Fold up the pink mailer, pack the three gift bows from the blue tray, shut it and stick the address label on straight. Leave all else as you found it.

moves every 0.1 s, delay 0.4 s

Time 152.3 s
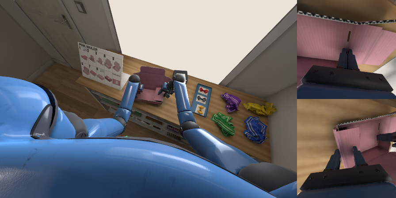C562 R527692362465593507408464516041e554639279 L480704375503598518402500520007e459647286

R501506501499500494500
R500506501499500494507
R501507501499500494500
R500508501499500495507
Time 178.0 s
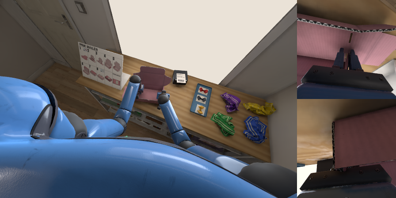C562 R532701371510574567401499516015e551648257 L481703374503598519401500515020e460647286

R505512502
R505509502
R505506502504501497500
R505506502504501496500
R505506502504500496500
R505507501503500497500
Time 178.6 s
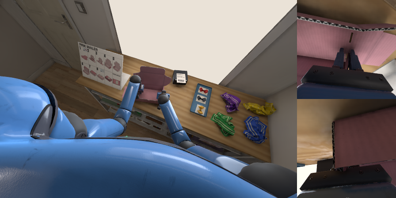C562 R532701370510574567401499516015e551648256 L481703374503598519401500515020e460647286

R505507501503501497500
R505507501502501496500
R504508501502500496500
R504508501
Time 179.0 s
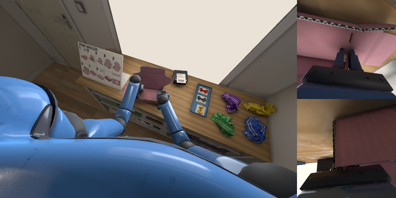C562 R532700370512573568401501516016e551648256 L481703374503598519401500515020e460647286

hold
hold
R504510501
R504511501
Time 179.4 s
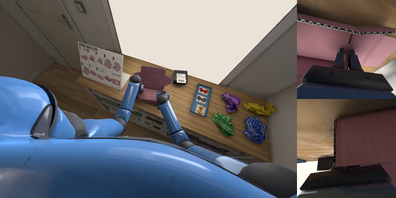C562 R533700370515572568401505516016e550648256 L481703374503598519401500515020e460647286

R504512501
R504513500
R504514500
R504515500
R504516500
hold
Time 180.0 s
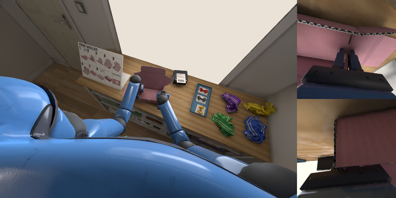C562 R533700371514572568401505516016e550648257 L481703374503598519401500515020e460647286

R504517501
R505518501
R505518501
R505519501
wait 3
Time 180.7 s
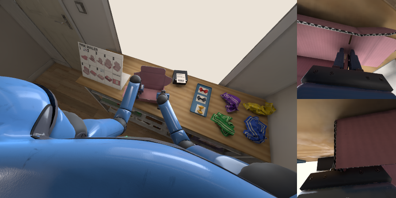C562 R533701371514572567401504516016e550648258 L481703374503598519401500515020e460647286

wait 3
L501501503500500500505
L501500503501500500507
L503499503502500499500
L504497503502500499515
L505495503503500500500
L507495503504500500508
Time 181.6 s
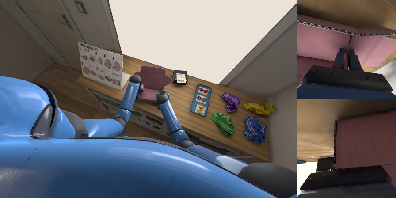C562 R532701371514573567401505516016e550648258 L481703374503598520401500515020e459647286

L509495504505500499500
L510496505505500499500
L510497504504500499500
L510498504504500499500
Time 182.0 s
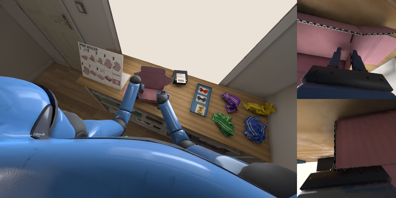C562 R532701371514573567401505516016e550648258 L483701374504597524401500515038e459648283

L511499505504500499500
L511500507503500500505
L511500508503500500500
L510500508503500499500
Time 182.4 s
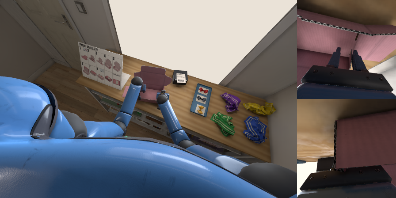C562 R532701371514573567401505516016e550648258 L486698375505595531401500515038e460648281

L510501509
L509502509
L508503510500500500497
L507504510
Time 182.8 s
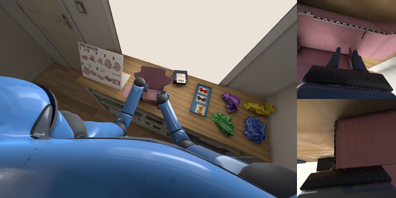C562 R532701371514573567401505516016e550648258 L491697377506593537401500515038e460648281

L506504510
L504503509
L502503507
L502503505
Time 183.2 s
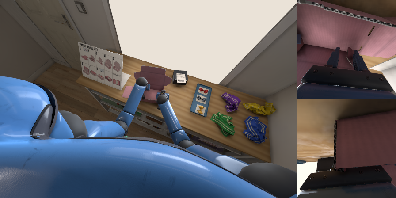C562 R532701371514573567401505516016e550648258 L494697379506592538401501515043e462648283

hold
hold
hold
hold
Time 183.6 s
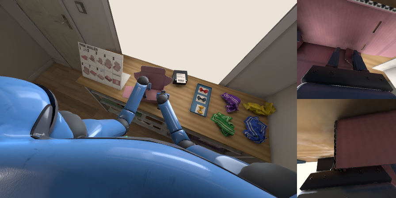C562 R532701371514573567401505516016e550648258 L496698381506592538401501515040e463647286

hold
R504516501 L500502502
R504514501504501499500 L499502501499501500500
R504513501 L497501498
R504511502 L495501495499501501500
R504509502504501499500 L493502494498501501500
R503508502 L492503494496501501497
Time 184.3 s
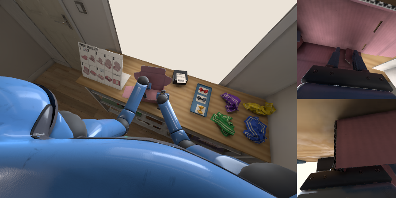C562 R532701371514573567401505516016e550648258 L496698381506592538401501515040e463647285

R503506501 L489505495495501501500
R503505501504500499500 L488505497495500501490
R503504501504500500500 L487505498495500501500
R503503501 L488505500495500501500
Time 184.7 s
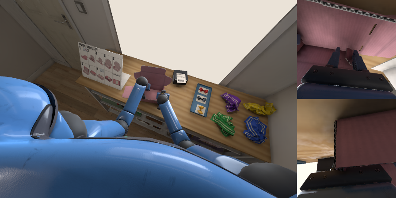C562 R532701371513574566401503516016e550648257 L494697378506593537401500517040e462648283

R502503501503500500500 L488505501496500501495
R502504501503500500500 L488505503496500501486
L488505505
R501505501502499500500 L488504506498500500492
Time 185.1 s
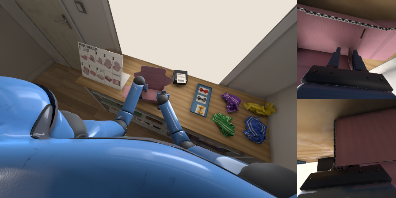C562 R532700370513573567401502517015e550648255 L489699376505595530401500517030e461648282

R501505501502499501497 L491502505
R501505501502500501509 L496501504499500501500
hold
R500501501500500500500 L501500500500500500500
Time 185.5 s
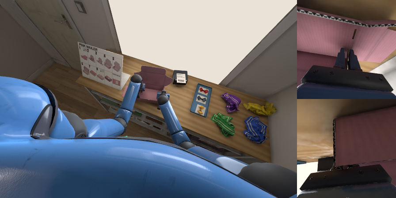C562 R532700370513572568401501517015e550648255 L483701377504597524402500517016e460647285

hold
R500500501
hold
hold
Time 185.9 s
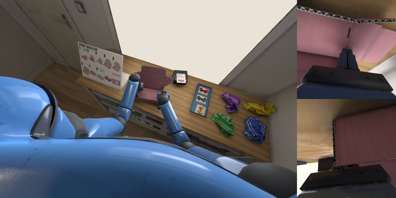C562 R532700370512572568402500518015e550648255 L480701378504597523402500517007e459646287

hold
hold
hold
hold
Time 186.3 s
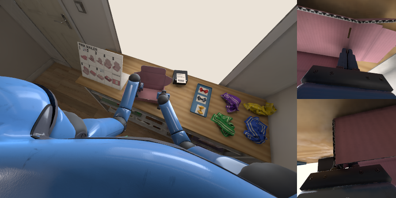C562 R532700370512572568402500518015e550648255 L481701377504597523402500517007e459646286

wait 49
L500500500501500500500
L500501500502500499500
L500502499503500499500
L500502499504500499500
L500503499504500499500
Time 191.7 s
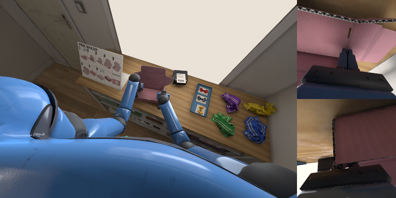C562 R532700370512572568402500518015e550648255 L481701377504597523402500517007e459646286

L500503499504500500500
L500504499504500500500
L500504499504500499500
L500504499504500499500
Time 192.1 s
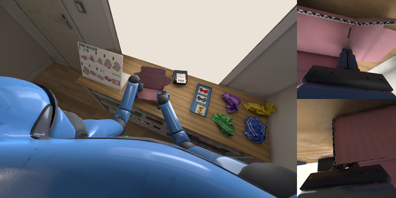C562 R532700370512572568402500518015e550648255 L481702378506596527402501517007e459647284

L500503499
hold
R500501500501500499496
hold
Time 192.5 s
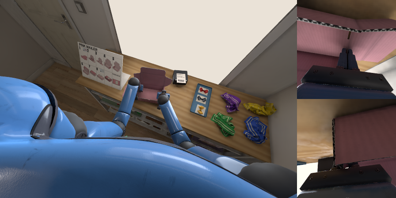C562 R532700370512572568402500518015e550648255 L481703377506594534402501518007e458648280

R500501500500500500500
hold
hold
R500502500
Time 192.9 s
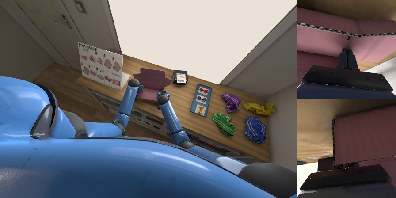C562 R532700370512572568402500518015e550648255 L481703377507593536402500518007e457649279

R500503500
R500504501
R500505501
R500506501
R501507501
R501508500
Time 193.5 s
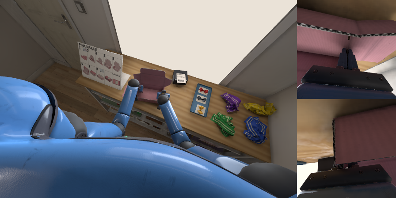C562 R532700370512572568402500518013e550648255 L481703377507593536402500518007e457649279

R501509500
R501510500
R500510500
R500511500
